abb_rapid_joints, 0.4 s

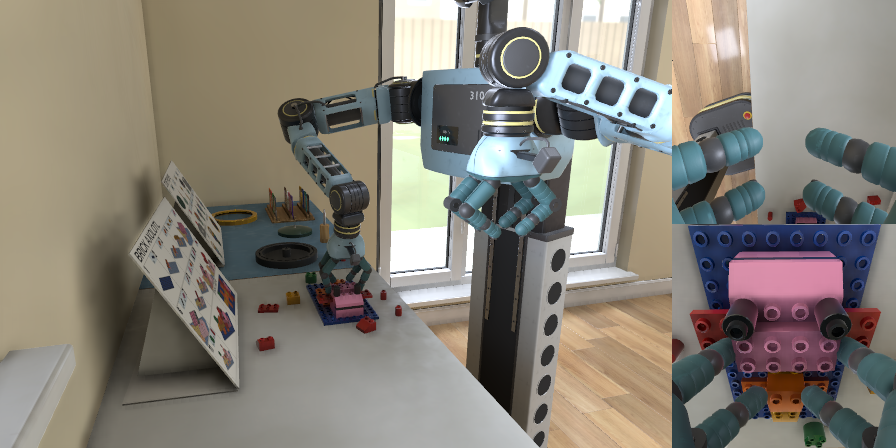R joints 82 39 -120 119 -111 77 -73, 316 -167 64, -7 -22 -97, 94 -35 1, 58, tips 18 -35 131, 19 39 131, -19 20 129, -19 -20 129. L joints 63 71 -46 112 -92 110 18, 423 340 317, 0 1 -100, 94 -34 0, 22, tips 19 19 109, 19 -19 109, -19 -19 109, -19 19 109. Torso joints 711. Base. Camera 941 732 511, -54 -80 -27, -83 56 -1
T_ROB_R: MoveAbsJ [81.9,38.5,-119.6,119.3,-110.9,76.7,-72.5], vmax, fine, tool0;
T_ROB_R: g_MoveTo 57.8;
T_ROB_R: Set_thumb [18.2,-35.4,131.2];
T_ROB_R: Set_index [18.6,38.6,131.1];
T_ROB_R: Set_middle [-18.6,19.9,129.0];
T_ROB_R: Set_ring [-18.6,-19.5,128.8];
T_ROB_L: MoveAbsJ [62.8,71.2,-46.3,112.2,-91.8,109.7,17.6], vmax, fine, tool0;
T_ROB_L: g_MoveTo 22.1;
T_ROB_L: Set_thumb [18.5,19.1,109.2];
T_ROB_L: Set_index [18.6,-19.2,109.1];
T_ROB_L: Set_middle [-18.6,-19.1,108.9];
T_ROB_L: Set_ring [-18.6,19.4,109.3];
Set_torso [711.2];
Set_base [0.0,0.0,0.0];

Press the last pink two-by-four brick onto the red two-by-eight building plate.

T_ROB_R: MoveAbsJ [81.9,38.3,-119.6,119.1,-110.8,76.8,-72.7], vmax, fine, tool0;
T_ROB_R: g_MoveTo 38.3;
T_ROB_R: Set_thumb [18.2,-30.2,130.1];
T_ROB_R: Set_index [18.6,29.7,130.1];
T_ROB_R: Set_middle [-18.6,18.9,128.8];
T_ROB_R: Set_ring [-18.6,-18.5,128.6];
T_ROB_L: g_MoveTo 22.3;
T_ROB_L: Set_thumb [18.5,18.8,109.1];
T_ROB_L: Set_index [18.6,-19.5,109.2];
T_ROB_L: Set_middle [-18.6,-19.4,109.1];
T_ROB_L: Set_ring [-18.6,19.4,109.4];
Set_base [-0.2,0.0,0.0];
